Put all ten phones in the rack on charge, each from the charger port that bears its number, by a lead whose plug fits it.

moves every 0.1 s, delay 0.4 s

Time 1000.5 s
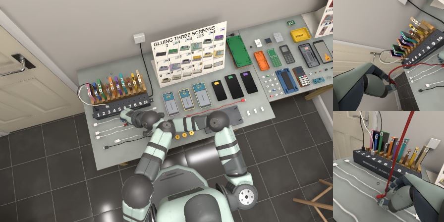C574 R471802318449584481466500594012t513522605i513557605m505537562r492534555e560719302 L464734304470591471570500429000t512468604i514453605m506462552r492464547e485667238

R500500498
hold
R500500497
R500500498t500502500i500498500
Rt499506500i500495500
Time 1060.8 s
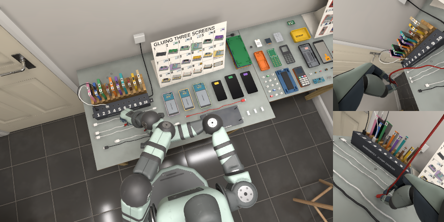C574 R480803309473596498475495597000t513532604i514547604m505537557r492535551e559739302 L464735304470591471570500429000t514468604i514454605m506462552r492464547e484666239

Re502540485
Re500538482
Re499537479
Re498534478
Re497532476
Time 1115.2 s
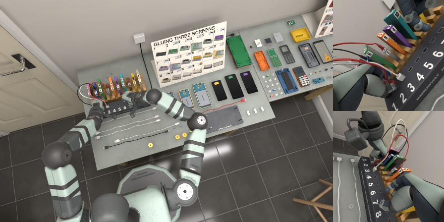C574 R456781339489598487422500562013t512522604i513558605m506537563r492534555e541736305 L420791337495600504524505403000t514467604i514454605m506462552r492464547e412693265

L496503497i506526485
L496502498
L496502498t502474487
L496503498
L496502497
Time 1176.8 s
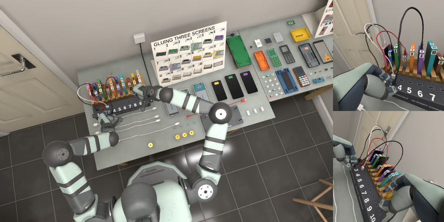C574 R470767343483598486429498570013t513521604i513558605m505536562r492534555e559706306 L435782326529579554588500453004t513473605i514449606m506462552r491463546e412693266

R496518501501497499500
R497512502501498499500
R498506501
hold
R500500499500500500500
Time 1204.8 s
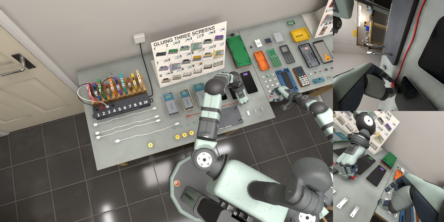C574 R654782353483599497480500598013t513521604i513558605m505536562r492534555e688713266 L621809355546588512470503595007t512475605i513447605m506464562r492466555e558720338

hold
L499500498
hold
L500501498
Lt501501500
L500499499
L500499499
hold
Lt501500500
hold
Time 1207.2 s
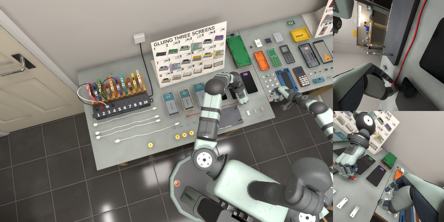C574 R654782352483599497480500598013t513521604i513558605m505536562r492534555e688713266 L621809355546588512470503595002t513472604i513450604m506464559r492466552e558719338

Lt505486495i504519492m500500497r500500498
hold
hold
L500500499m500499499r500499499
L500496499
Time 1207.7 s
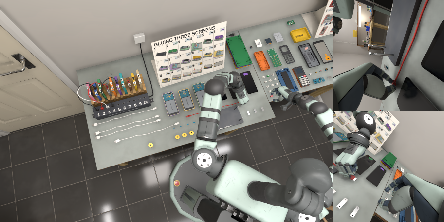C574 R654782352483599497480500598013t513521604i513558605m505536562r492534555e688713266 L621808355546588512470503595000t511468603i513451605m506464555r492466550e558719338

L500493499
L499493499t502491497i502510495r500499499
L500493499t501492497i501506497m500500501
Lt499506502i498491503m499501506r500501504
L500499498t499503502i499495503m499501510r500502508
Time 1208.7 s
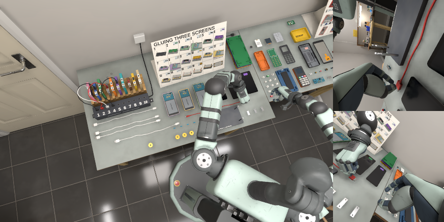C574 R654782352483599497480500598013t513521604i513558605m505536562r492534555e688713266 L622805355546588512470503595000t512467604i514453605m505464560r492467553e557716337

L499500498500501499500t500500499i500501499
L499501499t500499499i500501500
L499502499499501499500t500502500i499496500
L499502499499501498500t501499500i500498500
L499503499t500502500i499495500
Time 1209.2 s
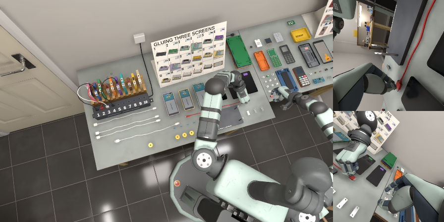C574 R654782353483599497480500598013t513521604i513558605m505536562r492534555e688713266 L622805355546588512470503595000t512467605i514457605m505464563r492467555e557717337

L500503499t500499500i500498500
Lt500502500i499494500
L500501498t500505500i498489501
Lt500509499i498487500
Li499489500
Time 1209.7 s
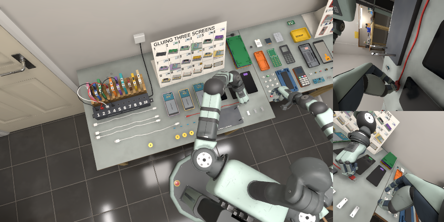C574 R654782353483599497480500598013t513521604i513558605m505536562r492534555e688713266 L621807355548587510471504596000t512469605i514457605m505464563r492467555e557719338

Li499493499
L500499499t500502500i500497499
hold
hold
hold
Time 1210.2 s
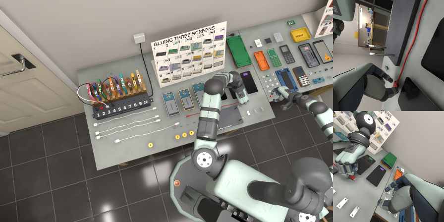C574 R654782353483599497480500598013t513521604i513558605m505536562r492534555e688713266 L621808355548587510471504596010t512477604i513445606m505464563r492467555e557720338

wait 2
L499501499
L499502499
L499502499
L500501499
L500502499
hold
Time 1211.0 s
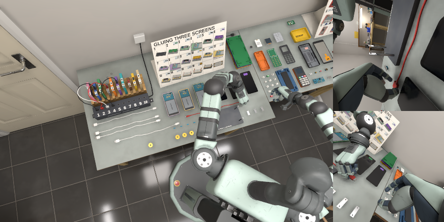C574 R654782353483599497480500598013t513521604i513558605m505536562r492534555e688713266 L621808355548587510471504596011t512478604i513445605m505464563r492467555e557720338

hold
hold
hold
L499500498
L499501498
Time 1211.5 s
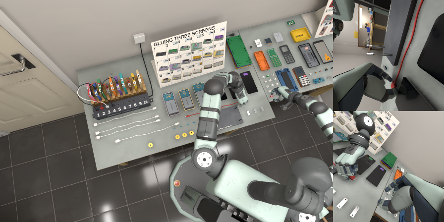C574 R654782353483599497480500598013t513521604i513558605m505536562r492534555e688713266 L621809355548587510471504596011t512477604i513445605m505464563r492467555e557721338

L500501499
L500501499
Lt501500501
hold
Lt502500501
Lt501497500i500503500
Lt501494500i500504500
Li500504500
L500500498t501493499i500505500
Lt501497499i500501500
Lt502489497i501508497m500500498r500500499
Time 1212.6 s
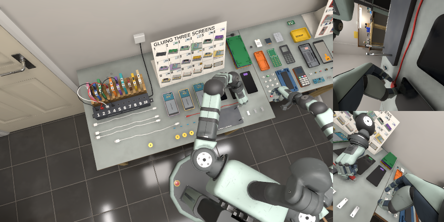C574 R654782353483599497480500598013t513521604i513558605m505536562r492534555e688713266 L621809355548587511471504596008t512476605i513447605m505464563r492467555e557721338

Lt503482494i503516494m500500497r500500498
Lt504477491i504520491r500500497
L500500499t503484494i502513495m500500497
Lt502490497i501508497m500500497r500500498
Lt502489497i501509497r500500498
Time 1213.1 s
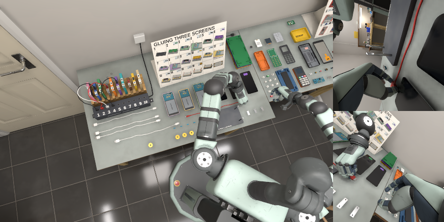C574 R654782353483599497480500598013t513521604i513558605m505536562r492534555e688713266 L621809355548587511471504596004t511473605i513449605m505464562r492467555e557721338

L500501498t502491497m500500497r500500498
Lr500500498
L500500499t503488496i502511496m500500497r500500498
L500500499t503486496i502513496r500499498
Lt503484495i502515495m500500498
Lt503482494i503517494m500499498r500499499
Lt504480492i504519492r500499499
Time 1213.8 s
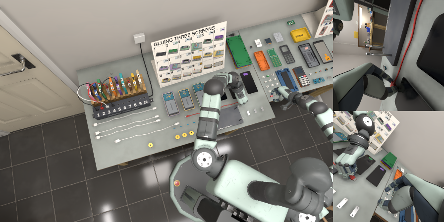C574 R654782352483599497480500598013t513521604i513558605m505536562r492534555e688713266 L621810355548587511471504596004t511472604i513449605m505463556r492467550e557721338

Lt504479492i504520491
L499502499500500501500r500499499
L498503499t506480492
Lt507482494i502515494
Lt507480493i503517493
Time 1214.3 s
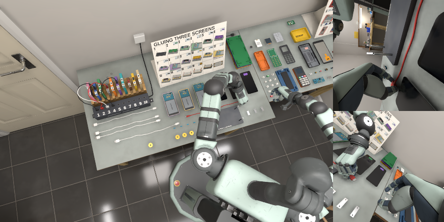C574 R655782352483599497480500598013t513521604i513558605m505536562r492534555e688713266 L622809355549587511471504596002t511471604i519450605m505462553r492465548e557721338

Lt506479492i503519492
L500499499t506480492i503517493
Lt506482494i502515494
L499499499t505484495i501514495
Lt504487496i501511496
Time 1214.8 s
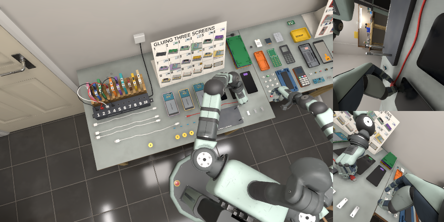C574 R654782352483599497480500598013t513521604i513558605m505536562r492534555e688713266 L621810355548587510471504596003t511472604i514449605m505462553r492464547e557721338

Lt504489497i501509497
L500497498t503494498i500505498
L500494498t502495499i500505499m500500501r500500501
L500493499m500500502
L500493499t500495499r500500502
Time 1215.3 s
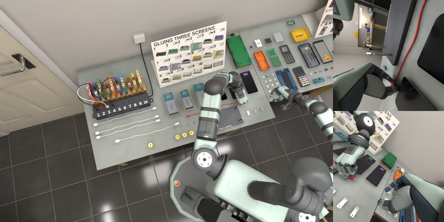C574 R654782353483599497480500598013t513521604i513558605m505536562r492534555e688713266 L621809355548587510471504596004t512472605i513448605m505462553r492464547e557721338

Li501506498m500500502
hold
hold
Lt499491497i501508497
Lt499490497i501509497m500500499r500500499
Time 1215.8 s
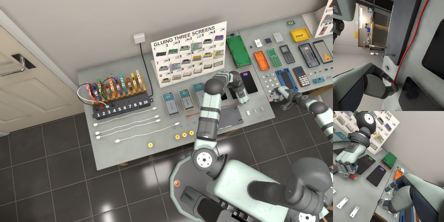C574 R654782353483599497480500598013t513521604i513558605m505536562r492534555e688713266 L621807355548587511471504596005t514473605i513448605m505462555r492464549e557719338

Lm500500498
Li501510497r500500498
hold
hold
R500499498 L499494498500500501500
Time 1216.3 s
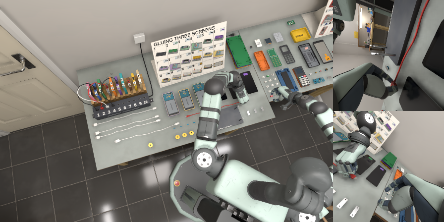C574 R654782353483599497480500598013t513521604i513558605m505536562r492534555e688713266 L621807355548587510471504596004t513472605i513448605m505463554r492464548e557719338

R500498497 L499488498500500502500
R501496496 L498481498500500504500
R501494495 L497476497500500505500
R501494495 L496472496500501506500
R501494495 L495470495500501507500
R502494495 L494469496500500507500
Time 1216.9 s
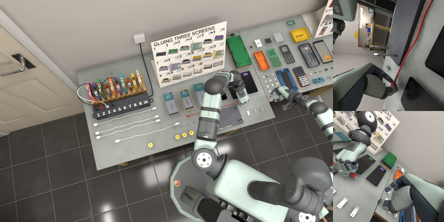C574 R654782352483599497480500598013t513521604i513558605m505536562r492534555e688713266 L621804355546588510471504596004t513472605i513448605m505463553r492464547e557715337

R502494495 L493468496500500507500
R501496494 L492468496499500506500
R500497494500501500500 L491469497499500505500
R500498494500502501500 L490470497499500504500
R500498495500502501500 L490471497499499504500
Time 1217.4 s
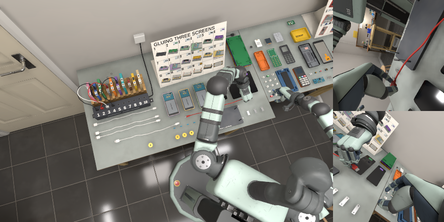C574 R655779350483599497480500598013t513521604i513558605m505536562r492534555e689711264 L619791353537592510471501596004t513472605i513448605m505463553r492464547e557704334

R501498495500503501500 L489471495499499504500
R502498494501503501500 L487471494498500504500
R501498494501503501500 L486471494498500504500
R500498494500503501500 L485472495499500504500
R500498494500503501500 L485472495499499504500
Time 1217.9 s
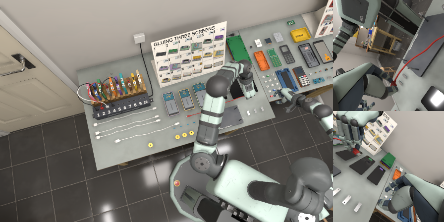C574 R656778348482598497482500598013t513521604i513558605m505536562r492534555e691710262 L614776352529595509471500596004t512472605i513448605m505463553r492464547e554693329

R501498494500503501500 L486473494499499504500t499491497m500500499
R501498494500503501500 L485474494499499504500
R500499493500503501500 L484474494499499504500
R499499493500503501500t500503500i500498500 L482476494499499503500
R500499494500503501500t500508498i500493498m500500499r500500498 L481476493499499503500
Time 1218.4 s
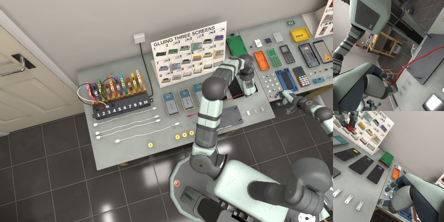C574 R656777345480598499488499599013t513521604i513558605m505536562r492534555e694710259 L606760350521597507470500595004t512472605i513448605m505463553r492464547e546683323

R500499495501503502500t500501500i500501500m500500501r499500500 L480476493499499503500
R499499494t500497501i500502501r500500501 L480476493498499503500
R499499493500503501500r500500501 L480476494498499503500t503490497
R500498494500503501500 L479477494499499504500
R499498494500503501500 L478477494
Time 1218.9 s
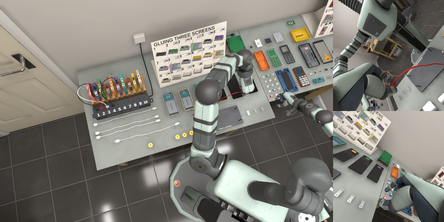C574 R656777343478598500494499600007t513526603i513554604m505536561r492534555e695710256 L597747347515599506468500595004t510472604i513449605m505463552r492464547e539677317

R499498494500503501500 L478477493499499502500
R498498494500503501500 L477477492499498502500
R498499494500503501500 L477477492499498502500
R498499493501503501500 L480477493499499502500
R499499493501503501500 L483475494500498502500
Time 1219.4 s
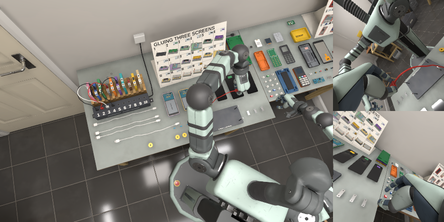C574 R656776340476597502499498600013t513522605i513558606m505536563r492534556e697710254 L586735344510599504466500594004t512472604i513449605m505463552r492464547e530673311

R499499494500503501500 L489470496500494502500
R499499495500503501500 L494468497500492501500
R499499496 L498478499500494500500e494500496
hold
Le505496497
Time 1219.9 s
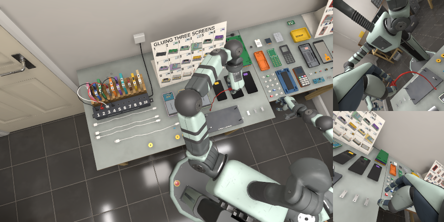C574 R655776338475597504504497600013t513522605i513558606m505536563r492534556e698709252 L576723341507600503462500593004t512472604i513449605m505463552r492464547e521672305

hold
Ri500499500 L500499498e506495497
R500499497500501501500 L498492498500497500500
R499499495500502501500 L498480498500492500500
R498499494500502501500i499500500 L498478498500489500500
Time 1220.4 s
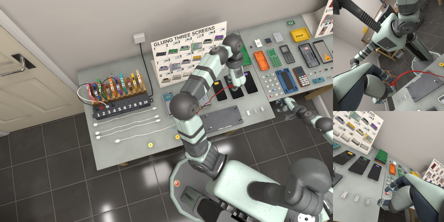C574 R655776337474596504506498600013t513522605i513558606m505536563r492534556e698709252 L575716341507600503456500590004t512472604i513449605m505463552r492464547e519671303

R497499494501502501500 L499486498500488500500e500498496
R498499494501503501500 L501493499500487500500e506496497
R499499494500503501500 L502496499500486500500t501490497i502510497e507497499
R499498493500503501500 L502497499500486501500t501488496i502512496
R498499493500503501500 L501498499500485501500t501486495i502514495
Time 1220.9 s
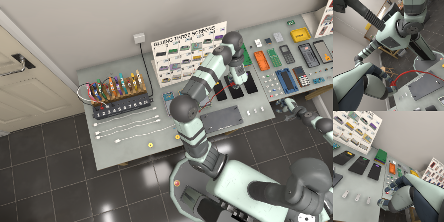C574 R655776336473596504508498600013t513521605i513557606m505536563r492534556e699709251 L574710341506600504448500585004t512472604i513449605m505463552r492464547e518670301

R497499493500503501500 L501497499500484500500t501489497i501511497e492506504
R497499493500503501500 L501497498500484500500t502491497i502509497
R497499493500502501500 L503498498500485500500i502510497
R497499493500503501500 L504498499500485500500
R497499493500503501500 L505498499500485500500i501509497
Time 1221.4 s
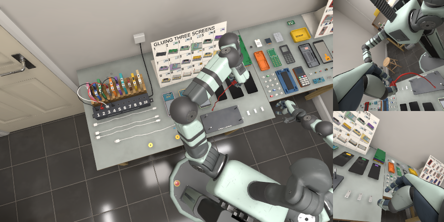C574 R654776333471596506514497599013t513521605i513557606m505536563r492534556e700709249 L575708341505600505429500570004t511472604i513449605m505463552r492464547e518670300

R496499493501503502500 L505498499500485500500
R496499493501503502500e503504498 L505498499500485500500e493510508
R497499493500503501500 L506498499500485500500
R497499493500503501500 L506499500500485500500e495511511
R496499492500503501500 L505499500501485500500
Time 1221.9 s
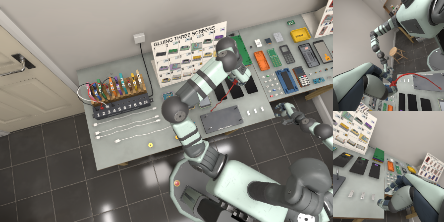C574 R652775330470595508519498598013t513521605i513557606m505536563r492534556e701709247 L577707341503600506411500545004t511472604i513449605m505463552r492464547e510675302

R496500492500503501500 L504499499500485500500e496510509
R496500492500502501500 L504498498500485500500
R497499493500502501500 L505499499500485500500
R497499493500503501500 L506500499501485500500
R496499493501503501500 L505500499500485500500
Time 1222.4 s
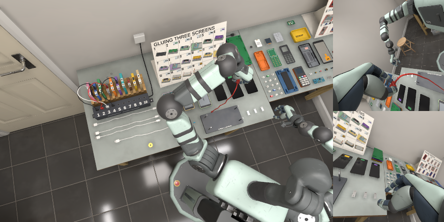C574 R650775327468594510524498597013t513521605i513557606m505536563r492534556e701709246 L579707342502600507402500522004t511473604i513449605m505463552r492464547e508679305

R495499492501503501500 L504499499500485499500
R495499493500503501500 L504499499500485500500
R495499493500503501500 L505499499501485500500
R496499494500503501500 L505499500501487500500
L503499499500492500500
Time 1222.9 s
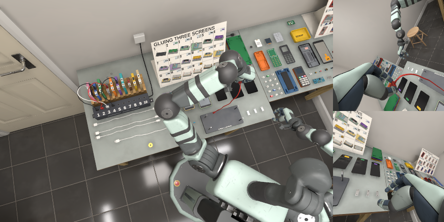C574 R648775324467594512529498596013t513521605i513557606m505536563r492534556e701708246 L582707342500600507400500495004t511473604i513449605m505463552r492464547e506682306

R499499498
hold
hold
hold
R498499496500501501500 L501499499500494500500
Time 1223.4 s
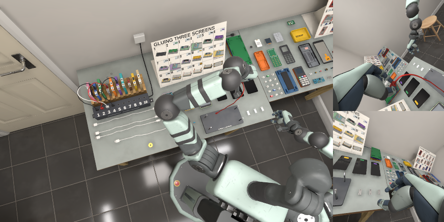C574 R647775321466593514534498594013t513521605i513557606m505536563r492534556e701707246 L584706342498600507404500472004t511473604i513449605m505463552r492464547e506681305

R497499494500502501500 L503499500500488500500
R496499493501503501500 L504499499500485500500
R495499492501503501500 L505499498500485500500
R495499492500503501500 L505499498501485500500
R495499492500503501500 L504499499501485500500
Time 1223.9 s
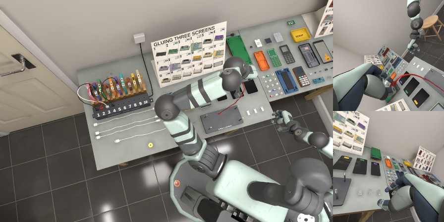C574 R646775320465593514535499594013t513521605i513557606m505536563r492534556e701707246 L584706343498600507406500467004t511473604i513449605m505463552r492464547e507680305

R495500493500503501500 L503500499500485500500
R494500493500503501500 L504500499500485500500
R494500492500503501500 L505500498500485500500
R494500492500503501500e498501503 L504500498500485500500
R494499492501503502500 L504500499500485500500e513493500
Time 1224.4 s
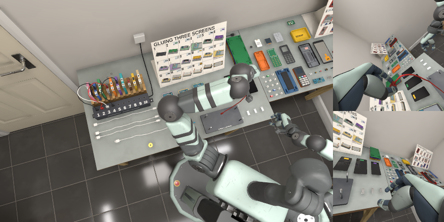C574 R644774317465592517540499592013t513521605i513557606m505536563r492534556e699705247 L586706343496600506418500443004t511473604i513449605m505463552r492464547e510676303

R494499492500503501500 L505500500501485500500
R495499493500502501500 L505500499500486500500
R495500493500502501500 L503500499500488500500e513490493
R496499495 L502499499500491500500
R496499496500501500500 L502499498500493500500t503490498e508493492
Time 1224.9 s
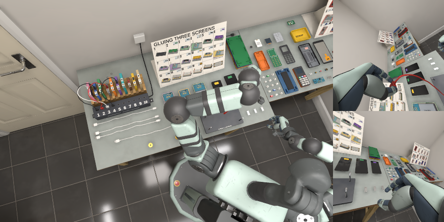C574 R641774314463591519544499590013t513521605i513557606m505536563r492534556e698704249 L588706343495600504437500423004t511473604i513449605m505463552r492464547e516672301

R498499497500501500500
hold
hold
hold
hold
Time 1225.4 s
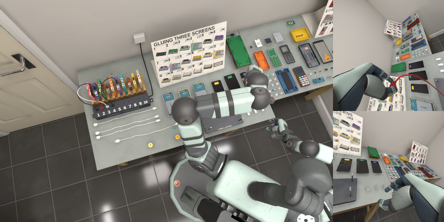C574 R639775311463591520547500588013t513521605i513557606m505536563r492534556e696703250 L590707343494600503451500413004t512473604i513449605m505463552r492464547e520668298

hold
hold
hold
Lt500490497
hold
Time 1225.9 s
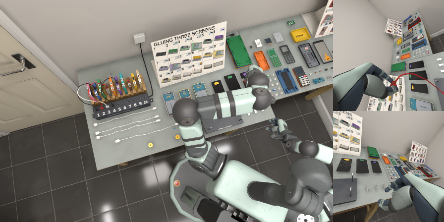C574 R639774311463591520547500588013t513521605i513557606m505536563r492534556e696702250 L590707343494600503451500413004t513473605i513449605m505463552r492464547e521668298

hold
hold
hold
hold
hold
